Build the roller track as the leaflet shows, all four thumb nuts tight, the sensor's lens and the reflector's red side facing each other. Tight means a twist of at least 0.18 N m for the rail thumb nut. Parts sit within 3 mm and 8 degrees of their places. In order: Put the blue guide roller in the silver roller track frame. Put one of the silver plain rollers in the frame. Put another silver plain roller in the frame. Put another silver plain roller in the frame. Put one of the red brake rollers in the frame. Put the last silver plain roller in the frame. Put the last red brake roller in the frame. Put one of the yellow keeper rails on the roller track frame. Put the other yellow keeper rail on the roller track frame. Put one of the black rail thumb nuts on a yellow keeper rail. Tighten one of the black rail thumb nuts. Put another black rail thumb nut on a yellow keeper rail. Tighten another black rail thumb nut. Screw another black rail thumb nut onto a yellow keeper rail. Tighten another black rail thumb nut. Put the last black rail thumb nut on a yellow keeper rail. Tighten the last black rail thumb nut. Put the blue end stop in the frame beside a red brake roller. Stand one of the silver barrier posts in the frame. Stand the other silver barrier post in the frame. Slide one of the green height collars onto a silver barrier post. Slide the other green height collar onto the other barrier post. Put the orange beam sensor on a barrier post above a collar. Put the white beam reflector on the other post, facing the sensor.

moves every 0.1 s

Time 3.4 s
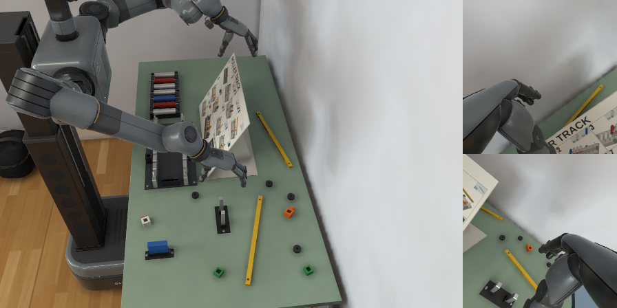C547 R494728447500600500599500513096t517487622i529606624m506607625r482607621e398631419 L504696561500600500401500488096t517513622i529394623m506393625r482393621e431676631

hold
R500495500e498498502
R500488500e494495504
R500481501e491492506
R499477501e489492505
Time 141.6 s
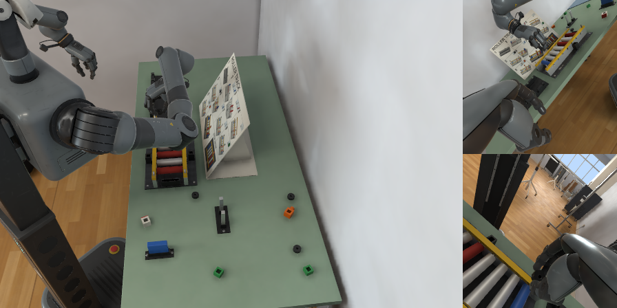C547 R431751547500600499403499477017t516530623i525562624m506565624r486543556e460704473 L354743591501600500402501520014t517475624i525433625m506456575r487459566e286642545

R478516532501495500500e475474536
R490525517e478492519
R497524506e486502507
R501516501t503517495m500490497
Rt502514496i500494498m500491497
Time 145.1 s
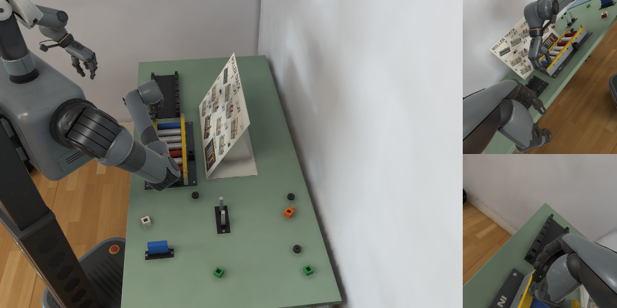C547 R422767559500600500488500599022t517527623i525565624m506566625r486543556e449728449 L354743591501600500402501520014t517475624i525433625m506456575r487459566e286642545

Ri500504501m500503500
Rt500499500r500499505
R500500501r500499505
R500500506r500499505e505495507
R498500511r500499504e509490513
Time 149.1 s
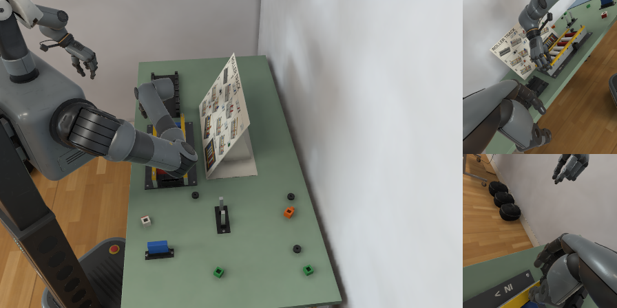C547 R419767554500600501434499575032t515522624i526570625m506570625r487540566e462718452 L354743591501600500402501520014t517475624i525433625m506456575r487459566e286642545

R522500509500496500500t502503500
R526501522499496500500t500501500
R525501525499496500500t499499500m500493498
R509500522500496499500
R488500515500496500500i500495499m500499500 L502499499
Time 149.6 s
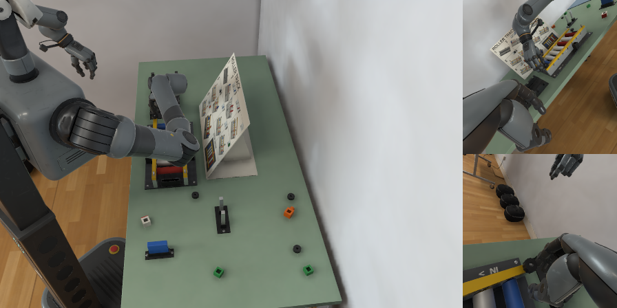C547 R428767562499600500428500569030t517524623i526572625m506570624r487540566e463713461 L353744591501600500402501520014t517475624i525433625m506456575r487459566e286642545

R473499496500496500500i500499500
R471499477501495499500
R486500469501495500500
R504500472500495501500t504507500 L499499499
R519500491500496501500
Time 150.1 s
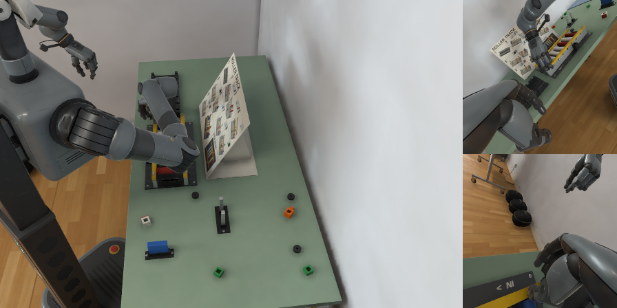C547 R419767555500600501422500563031t516522623i526570625m506570625r487540566e464715455 L354743591501600500402501520014t517475624i525433625m506456575r487459566e286642545

R521500512499496500500t500501500
R522501526499496499500
R521501529500496500500
R505501523500496500500m500496499 L502500501
R484500512500496500500i500495499m500499500
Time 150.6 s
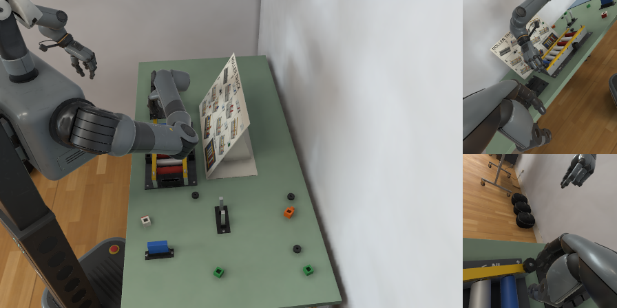C547 R427768564499600500416499555030t517524623i526571625m506570625r487540566e462710466 L353743591501600500402501520014t517475624i525433625m506456575r487459566e286642545

R474499491501496500500i500499500
R476499472501495499500m500501500 L499500499
R492500467500495500500e515506476 L499500498
R509500474500495501500t505506500
R520500495499495500500t502503500
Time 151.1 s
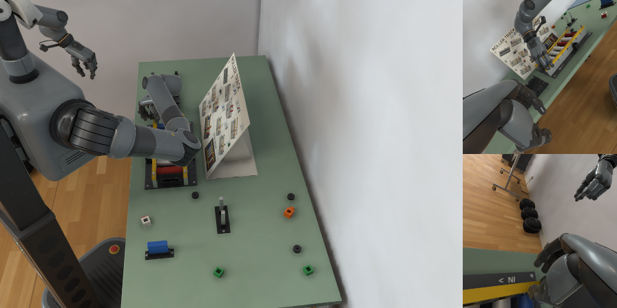C547 R421767553500600501412499547031t516523624i526570625m506570624r487540566e465712459 L354743591501600500402501520014t517475624i525433625m506456575r487459566e286642545

R518500516499496500500
R516500529500496500500
R514501531500496500500m500493499 L500501502
R500500523500496499500t499500500
R483500509500496499500i500495499m500499500
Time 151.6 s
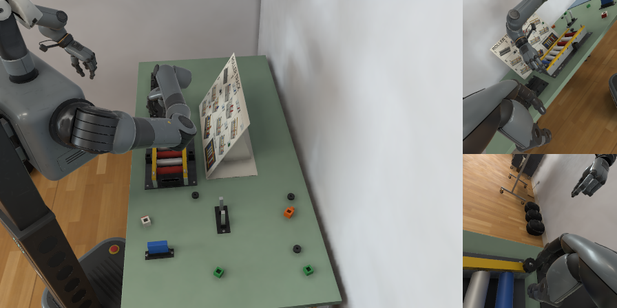C547 R426768564499600500408499539030t517524624i526571625m506570625r487540566e460707471 L353744591501600500402501520014t517475624i525433625m506456575r487459566e286642545

R476499487501496500500i500499500 L501499499
R481499468501495500500
R498500466500495500500 L499499499
R513500474500496501500t505506500
R516500487499497500500
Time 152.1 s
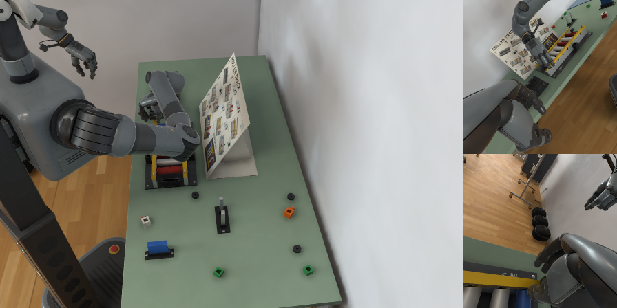C547 R422767553500600501405499531030t516523624i526570625m506570625r487540566e464710462 L354743591501600500402501520014t517475624i525433625m506456575r487459566e286642545

R507500496t501501500
hold
L500500500
R501500501
R504500511500499500500
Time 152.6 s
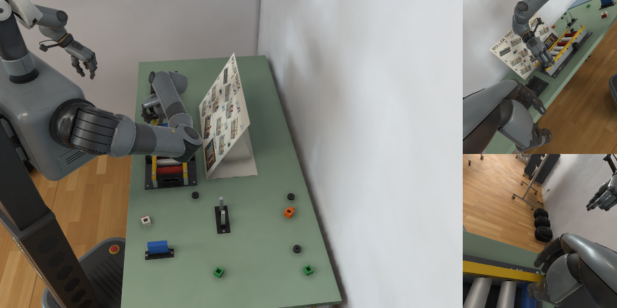C547 R424767552500600500405500530029t517524624i526570625m506570625r487540566e465710462 L353743591501600500402501520014t517475624i525433625m506456575r487459566e286642545

R508500524500497500500
R511500533501496500500 L500501501
R509501533500496500500m500493498
R496500521500496499500
R480500505500496499500i500495499m500499500 L502500500
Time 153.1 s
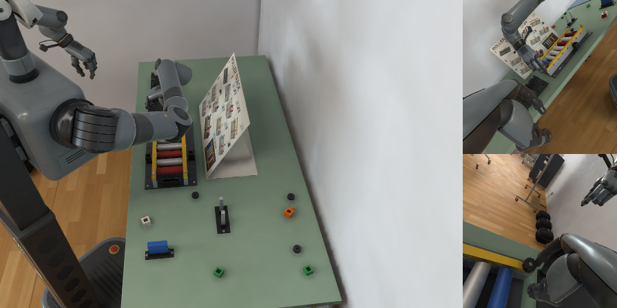C547 R425768565499600499402499522029t517524624i526571625m506569624r487540566e456704477 L353744591501600499402501520014t517475624i525433625m506456575r487459566e286642545

R478499482501496500500
R487499465501495500500e521512472
R505501465500495500500t502501500i500501500 L499499498
R518500478500495501500t504506499i500501500
R519500502499495501500
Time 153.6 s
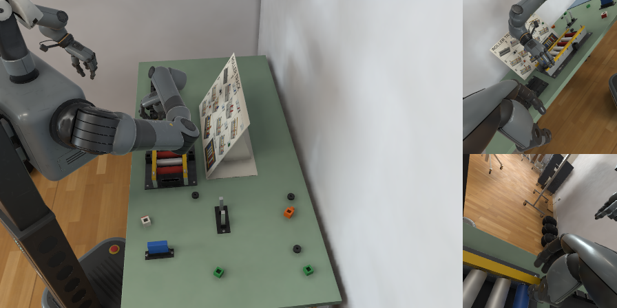C547 R423767553500600501401500514030t517523624i526570625m506570625r487540566e463707467 L354743591501600500402501520014t517475624i525433625m506456575r487459566e286642545

R510500522499495500500
R506500534500496499500
R504501534500496499500m500493498
R492501520500496500500
R478500501500496500500i499494499m500500499
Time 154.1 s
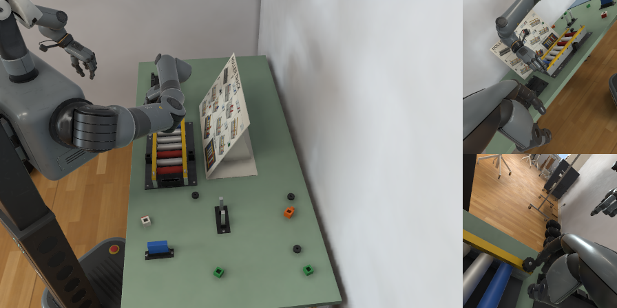C547 R424768565499600500400499504030t517524623i526571625m506569624r487540566e451700483 L353744591501600500402501520014t517475624i525433625m506456575r487459566e286642545

R482499479501496499500i500498500m500501500 L501498499
R494499463501496499500
R511500466500495500500 L501499499
R521500482499495501500i500501500
R519500506499496501500 L499500500
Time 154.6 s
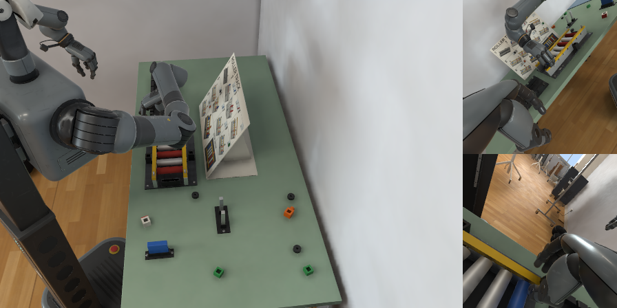C547 R425767553500600501400500496030t517523623i526570625m506570624r487540566e460705472 L354743591501600500402501520014t517475624i525433625m506456575r487459566e286642545

R507501524499496501500
R500500531500496499500m500496500
R498500531500496499500m500491499
R493499522501497499500i500495499m500494499e471476529
R483500504501496499500i499493499m500499499e493490509
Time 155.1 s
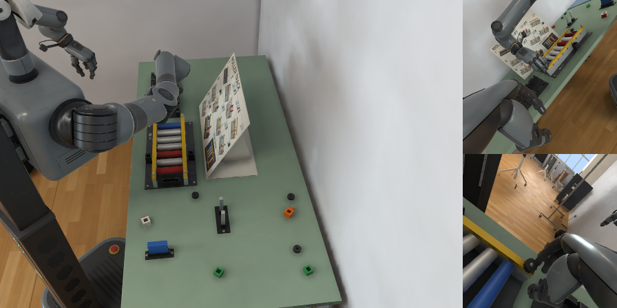C547 R424768565499600499401499487030t517524623i526572625m506569625r487540566e445694488 L353743591501600500402501520014t517475624i525433625m506456575r487459566e286642545

R482500487501496500500i500497500m500501500e517508488
R492499469500496500500i500500501e536518472
R509499464500496500500i500501500e539515468 L501499498
R522501474499495501500t505504500
R523500495500496501500
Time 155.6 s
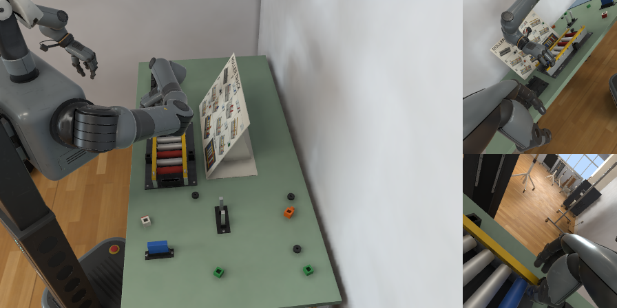C547 R424768554500600501402500479031t516523623i526570625m506570625r487540566e459699478 L354743591501600500402501520014t517475624i525433625m506456575r487459566e286642545

R511500517500496500500
R496500524499495499500
R490500515500495499500
R490500503t500503500i500497500m500497498
R495500498500499500500t500504500i500501500
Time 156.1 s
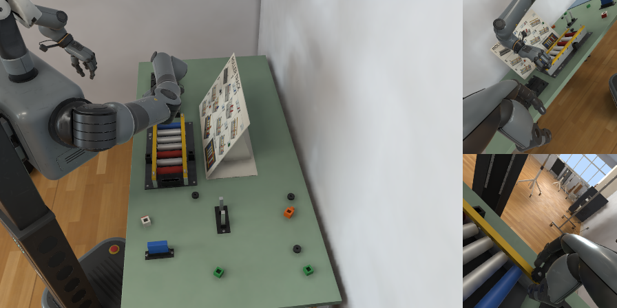C547 R423768560500600500404500471030t517524623i526570624m506571625r487540566e449696486 L353744592501600499402501520014t517475624i525433625m506456575r487459566e286642545

Ri500501500
Rt499503500m500501500
Rt499503500
Rt500503500
Rt500500499
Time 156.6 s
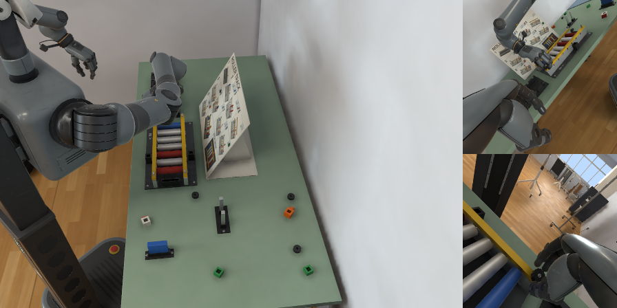C547 R423768559500600500404499471027t517528623i526571624m506573624r487540566e449696486 L354743591501600500402501520014t517475624i525433625m506456575r487459566e286642545

Rt501507498i500496499m500496499r500500499
Rt502517495i499491498m500492498r500500497
Rt503525491i499487497m500488496
Rm500491497r500500497 L499500500
Rt503523492i499490498m500492498r500500497
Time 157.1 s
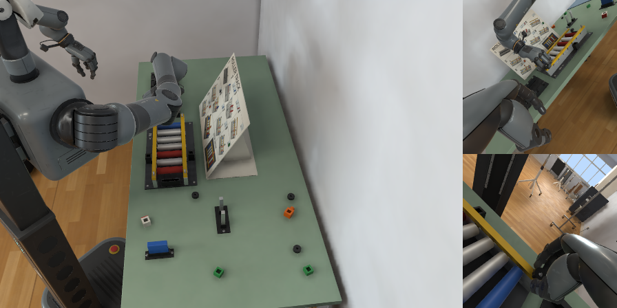C547 R423768559500600500404500471017t517533622i525566623m506567622r487540564e449696486 L354743591501600500402501520014t517475624i525433625m506456575r487459566e286642545

R497499499500507500500
R497499499501527500500i499490497r500500497
R497500499501544500500t503523491r500500497e543521458
R497500500501551500500t504523491
R497500501500553501500t506523491r500501497
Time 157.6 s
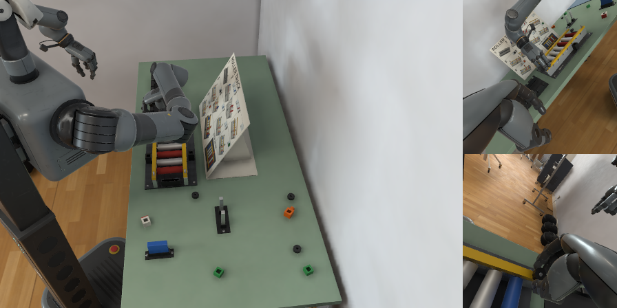C547 R423768559501600500401501515017t514533622i525565623m506567623r487541559e464703471 L354743591501600500402501520014t517475624i525433625m506456575r487459566e286642545

R497500502501553501500
R498500503501552500500e506523464
R499500505501553500500t508523491i500494498m500490496r500501499
R499500505501555501500
R499499504502546500500t511524491m500491497r500501499
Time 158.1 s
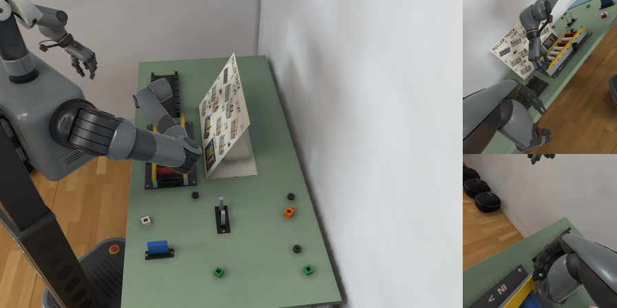C547 R422767559499600499466501594017t511532622i525564623m506567623r487542557e464716454 L353743591501600500402501520014t517475624i525433625m506456575r487459566e286642545

R499499503502525500500
hold
R500499503501502499500
Rt511525490m500493497
hold
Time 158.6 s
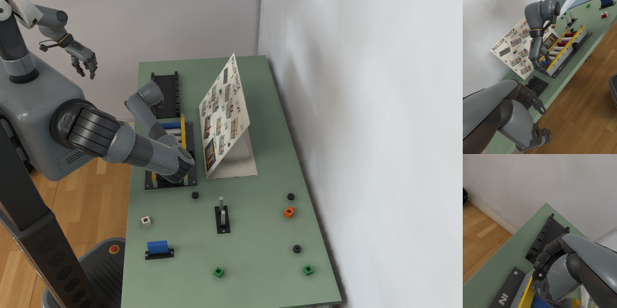C547 R422767559500600500487500599016t513532622i525564623m506567623r486543556e460721451 L354743591501600500402501520014t517475624i525433625m506456575r487459566e286642545

Rt507514496i500496499m500496499
Rt500501500i500499500m500499500
Rt500499500i500501500m500501500
Rt500499500i500502500m500502500
Rt501500499i500503500m500503500
Rt501500499i500503500
